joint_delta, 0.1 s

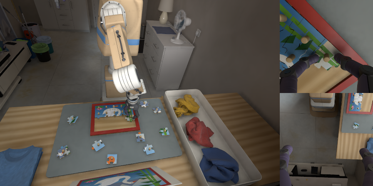R joints 164 -20 -132 72 7 83 147, 279 54 616, 0 0 -100, 0 100 0, 126, tips 0 -74 146, 0 74 147. L joints -10 70 -105 112 33 -39 30, -68 389 43, 1 -1 -100, -73 69 -1, 28, tips 0 23 145, 0 -22 146. Torso joints 671. Base. Camera 59 970 805, -21 -71 -68, -98 19 10

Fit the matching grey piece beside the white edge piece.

L499502500503501500499501t500500501i500499500 B500500500
